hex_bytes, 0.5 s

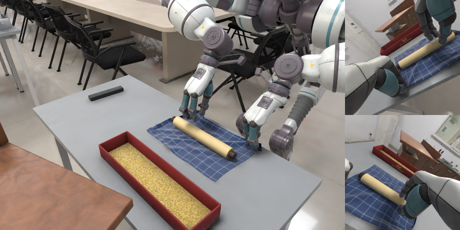R 79 507 783, 0 100 -1, -72 -1 -69, 25, tips 22 35 153, 30 80 155, 6 80 154. L 253 555 692, 0 100 0, 71 0 70, 0, tips 19 -49 154, 29 -63 155, 5 -60 154. Base. Camera 1363, -1 55 84, 100 2 0

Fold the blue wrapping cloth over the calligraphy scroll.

65860A8717E2809782D6D8098107FD80C7EB7FE7F47E37FE800800800800800800FFF800800800800800800800800800800800800
